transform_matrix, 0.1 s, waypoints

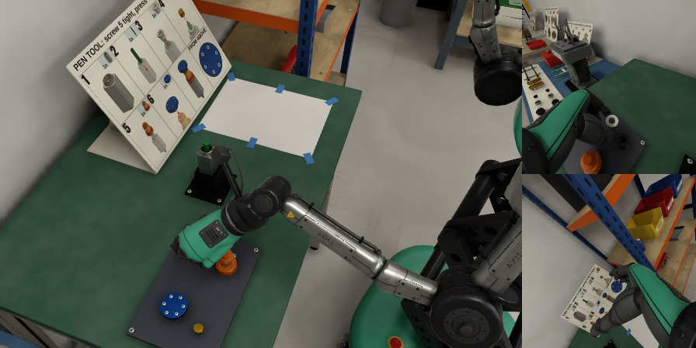R 507 -30 448, 61 74 -29, 70 -67 -24, 96, tips 15 -12 123, 21 106 124, 4 106 125, -13 107 122, -28 104 102. L 491 489 84, 51 -9 -85, -17 -99 0, 7, tips 16 -30 124, 16 -60 126, 7 -44 68, -10 -41 60, -21 -40 55. Base. Camera 108 764 841, 38 -50 -78, -79 -61 0
right matrix: 0.375 0.701 0.606 0.507 0.055 -0.670 0.740 -0.030 0.925 -0.244 -0.290 0.448; gripper: 0.096; thumb: 0.015 -0.012 0.123; index: 0.021 0.106 0.124; middle: 0.004 0.106 0.125; ring: -0.013 0.107 0.122; little: -0.028 0.104 0.102
left matrix: 0.842 -0.168 0.513 0.491 -0.143 -0.986 -0.089 0.489 0.521 0.001 -0.854 0.084; gripper: 0.007; thumb: 0.016 -0.030 0.124; index: 0.016 -0.060 0.126; middle: 0.007 -0.044 0.068; ring: -0.010 -0.041 0.060; little: -0.021 -0.040 0.055
base: 0.000 0.000 0.000

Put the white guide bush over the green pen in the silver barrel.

right matrix: 0.375 0.698 0.610 0.507 0.052 -0.673 0.738 -0.030 0.926 -0.245 -0.289 0.447
left matrix: 0.838 -0.168 0.520 0.528 -0.140 -0.986 -0.093 0.426 0.528 0.005 -0.849 0.134; gripper: 0.000; thumb: 0.016 -0.038 0.122; index: 0.016 -0.053 0.124; middle: 0.007 -0.045 0.066; ring: -0.011 -0.042 0.058; little: -0.021 -0.041 0.052
